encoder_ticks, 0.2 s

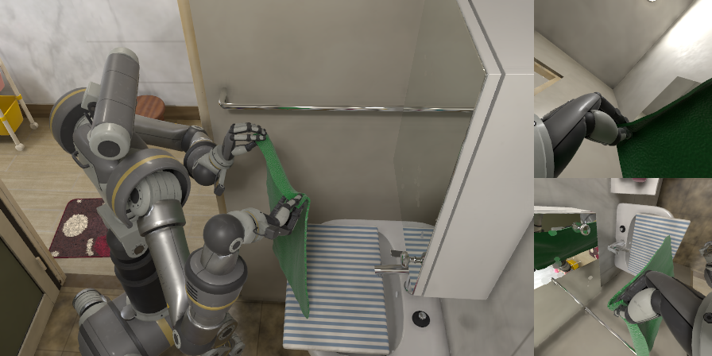R joints -25 54 106 125 -77 97 -14, 280 -501 1333, 97 21 16, 20 -18 -96, 0, tips 11 35 104, 18 42 105, 4 43 106, -10 39 103, -23 40 92. L joints 65 -16 -81 112 112 61 -101, 347 -297 1334, 73 -65 20, 17 -10 -98, 0, tips 11 -34 105, 18 -42 105, 3 -42 106, -10 -39 103, -23 -40 92. Torso joints 268. Camera -150 -969 2064, 42 55 -72, 76 -64 -5
1758,2663,3256,3476,1170,3151,1884,0,11,35,104,18,42,105,4,43,106,-10,39,103,-23,40,92,2784,1871,1125,3319,3320,2737,893,0,11,-34,105,18,-42,105,3,-42,106,-10,-39,103,-23,-40,92,268

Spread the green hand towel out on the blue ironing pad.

1758,2665,3254,3478,1168,3149,1887,0,19,74,77,15,18,92,4,30,98,-10,38,103,-23,40,92,2785,1875,1125,3320,3319,2736,895,0,19,-74,77,15,-18,91,5,-28,98,-10,-39,102,-23,-41,92,269
